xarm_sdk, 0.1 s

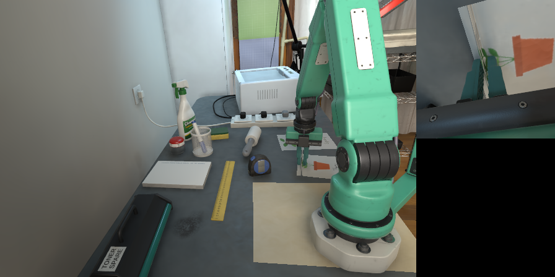R 277 -202 13, 0 0 -100, -82 -57 0, 8. Camera -189 483 490, 76 -50 -42, -58 -81 -9
arm.set_servo_cartesian([276.7, -201.8, 12.9, -180.0, -0.1, -54.9])
arm.set_gripper_position(63)

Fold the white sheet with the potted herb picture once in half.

arm.set_servo_cartesian([276.7, -201.9, 10.9, -180.0, 0.0, -54.9])
arm.set_gripper_position(24)
